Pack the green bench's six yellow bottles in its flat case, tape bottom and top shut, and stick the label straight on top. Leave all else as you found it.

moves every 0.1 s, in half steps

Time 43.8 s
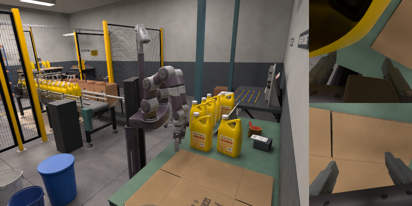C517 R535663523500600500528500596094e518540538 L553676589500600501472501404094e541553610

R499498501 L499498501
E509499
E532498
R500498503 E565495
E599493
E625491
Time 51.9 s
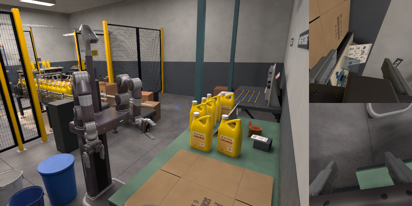C517 R406663485500600500557500582094e395540505 L496641535560514421512401492094e461564581

hold
hold
hold
L498496504
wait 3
R501498502
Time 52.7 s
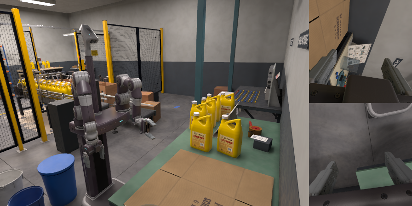C517 R406663485500600500557500582094e395540505 L495640535560513421512401492094e461564581

R510502498496494498500
R529506492488480494500
R553508485476466487500
R578508482467452481500
R601504484458438478500e540516516
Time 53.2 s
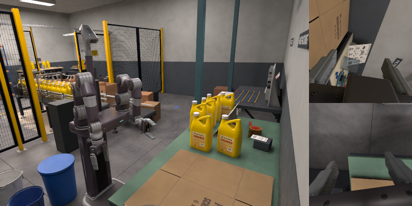C517 R419665481512598483533512594094e399542507 L495640535560514421512401492094e461564581

R621496491448428478500
R630482502440422476500
R633468517434420475500 L500498503
R631454533430422476500
R619442549428426477500e546526546
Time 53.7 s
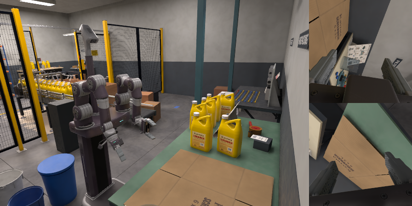C517 R453658484551573454478563575094e412548516 L495640535560514421512401492094e461564581

R603434560430432476500e542524544
R582434565435444477500e536524541
R561440563442456480500e530522540
R540448555454466483500
R523462540469476487500
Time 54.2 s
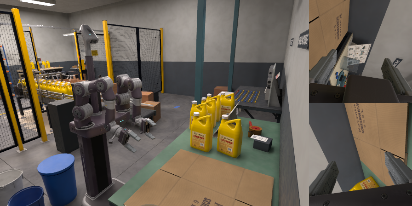C517 R470644499580539454468592522094e420552527 L496640536560513421512401492094e461564581

R513478522483486493500
hold
hold
hold
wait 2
R497496502
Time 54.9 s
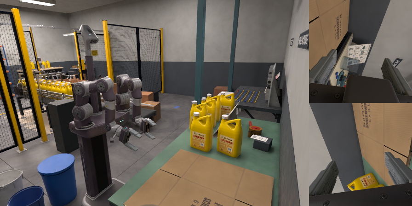C517 R472642501582535455470594517094e421553528 L496640535560513421512401492094e461564581

R495496503
hold
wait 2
R498500501 L498500501
R498508501e502512499 L498508501e502510499
R498522501e500526500 L498522501e502524499
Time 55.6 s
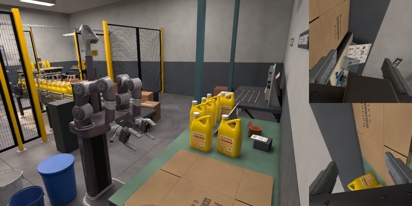C517 R471643501582535455470594517094e421554528 L496641535560513421512401492094e461565581

R498536501e500540500 L498536501e500538500
R498548501e504550499 L498548501e502550499
R498554501e506556498 L498554501e502556496
R500550500e504554499 L498550501e503552498
R498544501e500546500 L498544501e500546500
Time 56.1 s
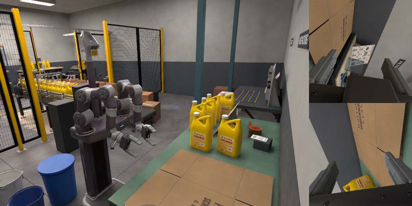C517 R471655501582535455470594517094e422567528 L496654535560513421512401492094e462577580

R497540502e498544501 L498540501e498542501
R497542502e500546500 L498542501e500544500
R498542501e500544500 L498542501e500544500
R499542498e500544500 L498542501e500542500
R497540500e500544500 L498540501e500542500
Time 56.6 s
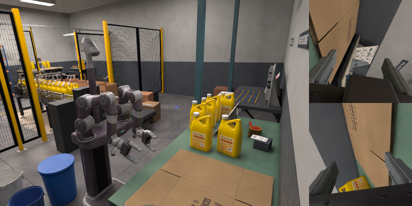C517 R471667501582535455470594517094e422578528 L496665535560513421512401492094e462589580

R498538501e498542501 L498540501e500542500
R498536501e497538502 L498536501e498538501
R498528501e492532503 L498528501e496530505
R498516501e494518502 L498514501e496516505
hold
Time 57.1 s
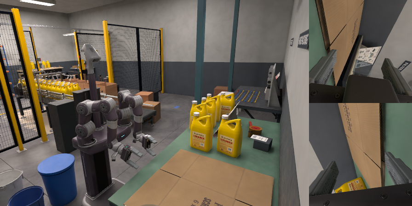C517 R471675501582535455470594517094e421586528 L496674535560514421512401492094e461597581

R498498501 L498498501
hold
hold
R502502499499500498466 L500500497500500500466
R514516492 L518508480503504505500
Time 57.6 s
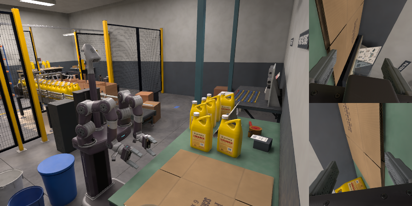C517 R471675501582534455470594516080e421587528 L496674535560514421512401492083e461597581

R526532485 L536516460504508509500
R532540480 L546520451506510513500
R534540479 L546520451506508513500
R534538479 L545518452506508513500
R532538480 L545518452508510514500
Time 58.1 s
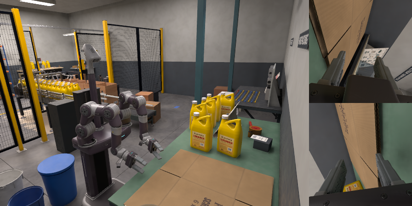C517 R480685496583534455470594516060e428597524 L507679523552522418521403487060e468598580

R532538480 L546520451508510514500
R531536481 L544518455508508511500
R520524486 L527510472506506508500
hold
hold
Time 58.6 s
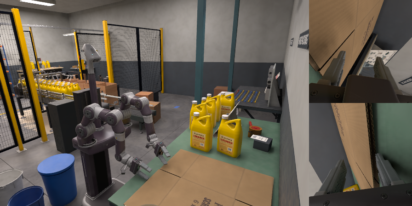C517 R486693491583534455470594516060e432604520 L516683514544531416528406481060e473600578

hold
R504502495 L500504500
R509504489 L499508498
R511502488 L497508500
R510500493 L497508500
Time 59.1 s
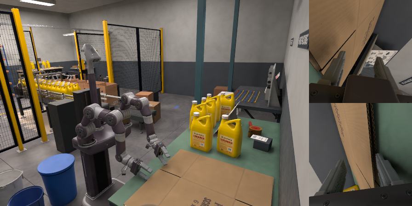C517 R488693490582534455470594516060e432605519 L515684514544531416528406480060e473601578

R507498495 L498508501
R507498495 L498506501
R505494497 L497506500
R502490499 L497508500
R502486499 L496508501
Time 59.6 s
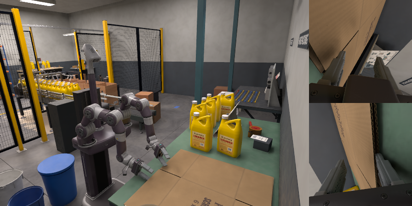C517 R489693489582534455470594516060e432605519 L515687514544531416528406480060e474603577

R500486500 L497508502
L498514501
L498518501
L498522501
R502498499 L498520501
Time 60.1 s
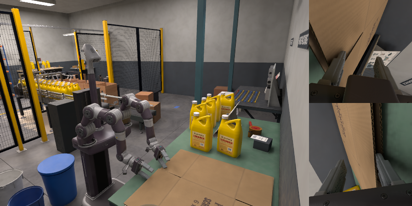C517 R489691488582534455470594516060e432603519 L515691514544531416528406481058e475606576

R508496494 L498516501
R518492487
R525492483
R525490483
R515494490
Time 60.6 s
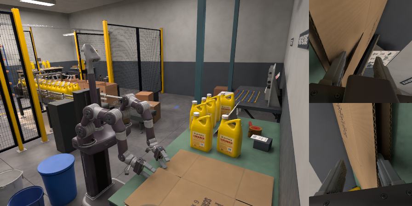C517 R493690486582534455470594516061e432603518 L515691514545529416527406481057e475608576

R507498495500500500474 L497506502
R500508500 L493484507501498502500
R498516504499500498466 L486460512
R493520507 L477448523499496496500
R489518508499500498487 L470452533496494491500
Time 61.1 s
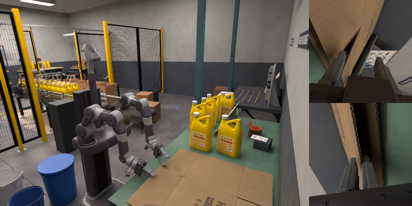C517 R494693486582534455470594516013e433605518 L513685516547529417526405482060e472601578

R491512504 L461462542495492489500
R492510503 L459468546494492487500
L458472549493492486500
L457472550493490486500
L457472550493490486500
